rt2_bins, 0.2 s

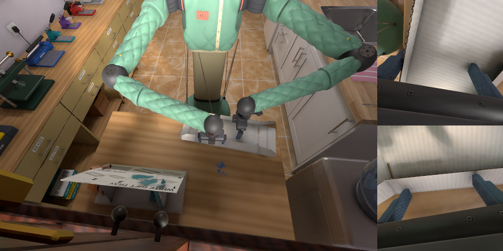R 719 51 28, -14 2 -99, 0 100 2, 110. L 618 195 16, -5 0 -100, 100 1 -5, 109. Base. Camera 1145 20 868, -52 -10 -85, -11 99 -5

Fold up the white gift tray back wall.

0 135 128 136 128 128 129 26 128 128 128 128 128 128 0 128 128 128
